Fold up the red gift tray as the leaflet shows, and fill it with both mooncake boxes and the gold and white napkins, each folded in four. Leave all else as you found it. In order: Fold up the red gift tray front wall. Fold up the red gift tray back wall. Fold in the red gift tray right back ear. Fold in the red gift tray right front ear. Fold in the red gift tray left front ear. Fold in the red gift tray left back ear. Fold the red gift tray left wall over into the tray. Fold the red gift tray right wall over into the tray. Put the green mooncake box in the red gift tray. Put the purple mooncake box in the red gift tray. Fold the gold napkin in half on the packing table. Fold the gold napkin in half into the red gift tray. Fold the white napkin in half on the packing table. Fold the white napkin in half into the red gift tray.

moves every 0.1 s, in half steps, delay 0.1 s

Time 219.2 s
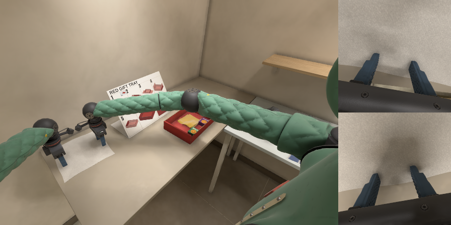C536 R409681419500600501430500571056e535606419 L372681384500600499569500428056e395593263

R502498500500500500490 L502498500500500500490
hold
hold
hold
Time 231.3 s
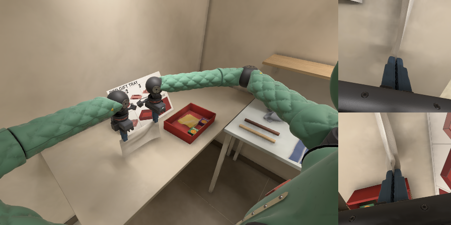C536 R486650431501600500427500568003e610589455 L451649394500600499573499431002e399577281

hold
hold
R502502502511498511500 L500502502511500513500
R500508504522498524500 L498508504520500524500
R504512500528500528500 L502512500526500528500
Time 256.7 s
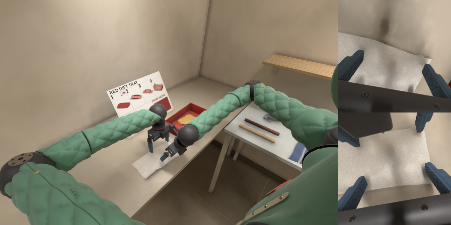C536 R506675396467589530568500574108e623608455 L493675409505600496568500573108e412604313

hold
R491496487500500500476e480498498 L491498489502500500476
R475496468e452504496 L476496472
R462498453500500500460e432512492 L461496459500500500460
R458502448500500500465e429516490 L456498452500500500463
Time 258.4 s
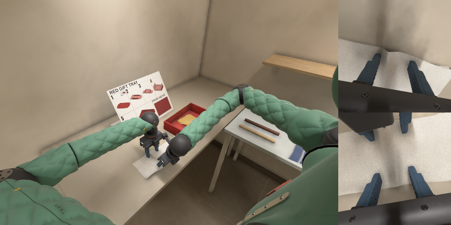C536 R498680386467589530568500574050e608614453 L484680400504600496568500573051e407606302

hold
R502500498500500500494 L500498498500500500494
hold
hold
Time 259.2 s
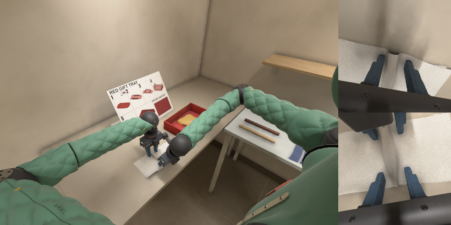C536 R498680386467589530568500574036e608614453 L484680400504600496568500573037e407606302

R500500498
R500500498500500498493 L502498498500500500492
hold
hold
hold
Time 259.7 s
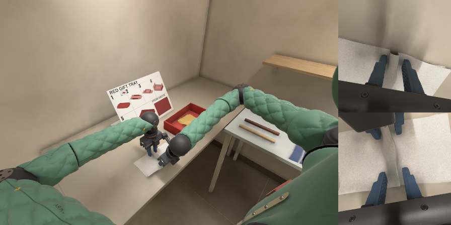C536 R498680386467590530568500574029e608614453 L484680400505600496568500573029e407606302

R502500498500500500492 L500498498500500500493
hold
hold
hold
R502500500502500500492 L502498498500500500492
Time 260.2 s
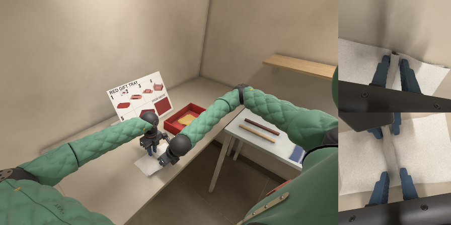C536 R498680386467590530568500574022e608614453 L484680400505600496568500573022e407606302

hold
R500500498500500500500
hold
R502500500500500500494 L502498500500500500494
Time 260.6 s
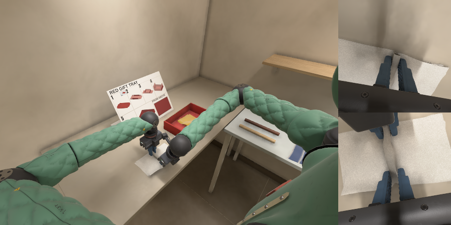C536 R498680386467589531568500574014e608614453 L484680400505600496568500573014e407606302

R502500500
hold
hold
R500500498500500500495 L500500498500500500494
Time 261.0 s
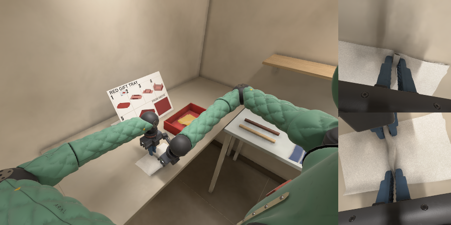C536 R498680386467589531568500574007e608614453 L484680400505600496568500573012e407606302

hold
hold
R502500498
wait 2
L500494498
L502490500500500500514
L504490502500500500509
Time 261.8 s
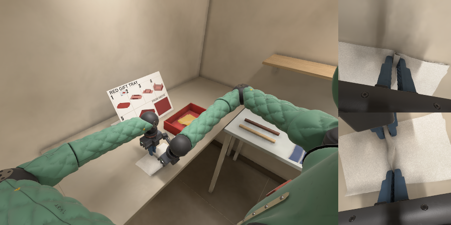C536 R498680386467589531568500574003e608614453 L484680400505600496568500573011e407606302

L508494505500500500516
L508498505
L508498505
L504502502
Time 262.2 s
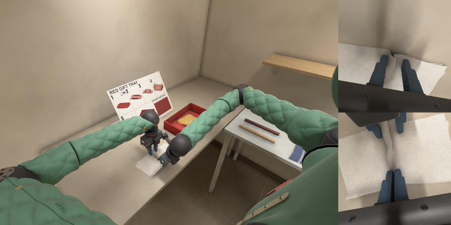C536 R498680386467589531568500574003e608614453 L485679401505600496568500573027e408606303

L502506500
hold
L500502498502500500492
L498500496
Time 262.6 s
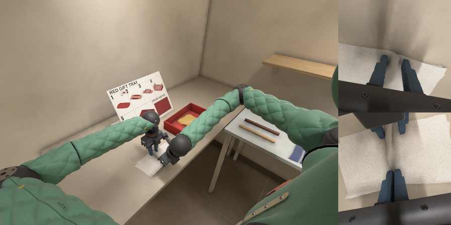C536 R498680386467589531568500574003e608614453 L485680402505600496568500573027e408607304

L497500494500500500490
L497500492500500500493
L497500492500500500492
L497500492
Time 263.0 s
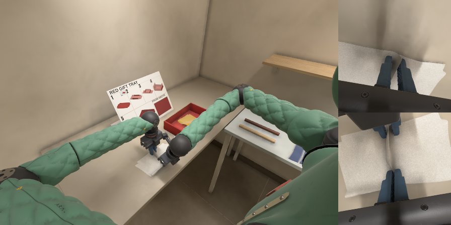C536 R498680386467589531568500574003e608614453 L485680401505600496568499573012e407607303

L497500494
hold
L498500496
L500500496500500500495
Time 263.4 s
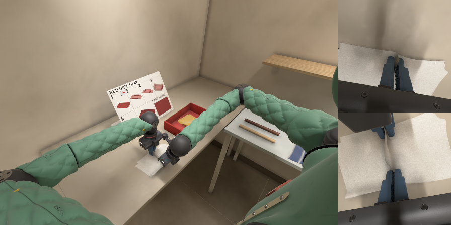C536 R498680386467589531568500574003e608614453 L484680400505600496569499573005e407607302

hold
L500500498
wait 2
R502492498 L500492498
R502484498 L500484498e502490506
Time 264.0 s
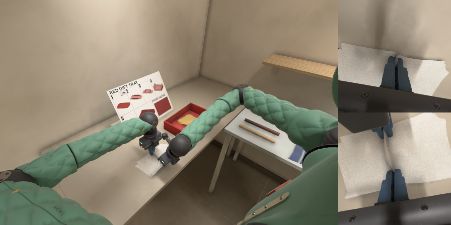C536 R498680386467589531568500574003e608614453 L484680400505600497569499573002e407607301

R500474498 L500474498
R500468498 L502468498
R502468498e498484502 L502468498
R502470498e500482504 L502470498
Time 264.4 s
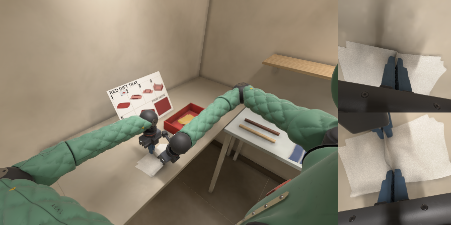C536 R498676386467589531568500574003e608612453 L483676400505600497569499573002e406604301

R502480498 L500480498
hold
hold
L502498500
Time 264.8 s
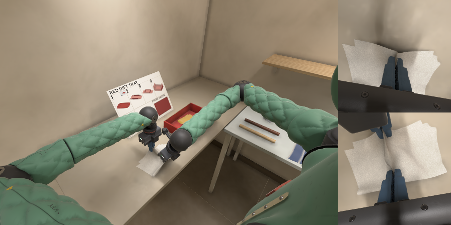C536 R498672386467589531568500574003e608609453 L483673399505600496568499573002e406602301

hold
hold
hold
L504498500
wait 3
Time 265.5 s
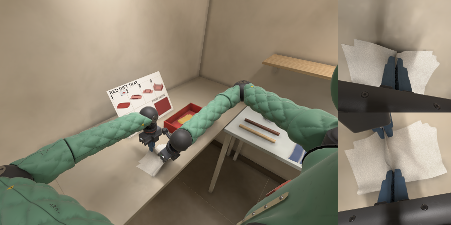C536 R498672386467589531568500574003e608609453 L484673400505600496569499573002e406602302

hold
R502468500 L502468498
R502438502 L502438500
R500420502e502454506 L502422502
R502422504e503452506 L502424504
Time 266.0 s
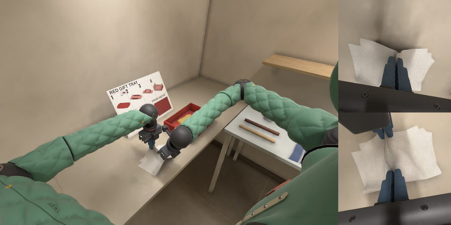C536 R498667387467589531568500574003e608606454 L484667400505600497568499573002e406600301

R503424514e515456507 L503426512498500502500
R506432527498500500500e533462509 L504430524498498502500
R511444543498498502500 L511444541498498502500
R516458555498498502500 L516456553498498502500
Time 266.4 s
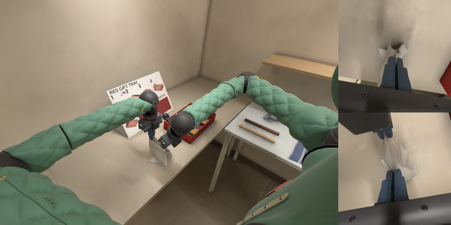C536 R498652390467589530568500574003e611596455 L484652403504600496568500573002e407592304

R519472566496498504500 L519470566498498504500
R519484568496496504500 L517482568498496504500
R518490572498496504500 L516488570496496504500
R516490570498496504500 L515490567498496504500
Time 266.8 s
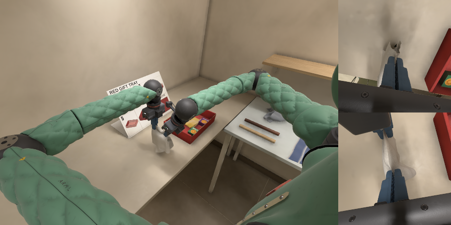C536 R502646402465590527566503575003e625593456 L487646415503600494567503574002e412588316

R515492559e556500497 L513492557498498504500
R512492545498498502500e544494498 L510492545500498502500
R507492533e530496498 L507492535500498502500
R506494523e524506500 L506494525
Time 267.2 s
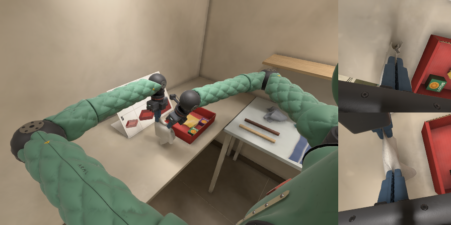C536 R505645416462589525564506577003e638592456 L490645428501600491565506576002e420587327

R503494512 L503494512e514500519
R500496502500500500500
L500496498
R500500496
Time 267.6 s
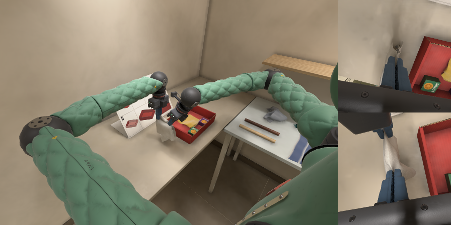C536 R506644419462589524564506577003e641591456 L491644432500600491565506576002e422586330

hold
hold
L498496496
L496496496
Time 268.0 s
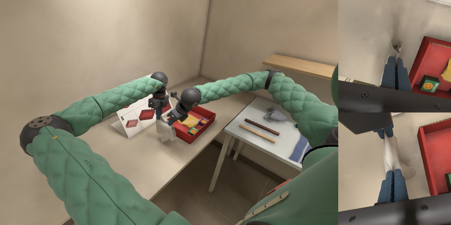C536 R506644419462589524564506577003e642591456 L491645432500600491565506576002e422586330

hold
hold
hold
hold
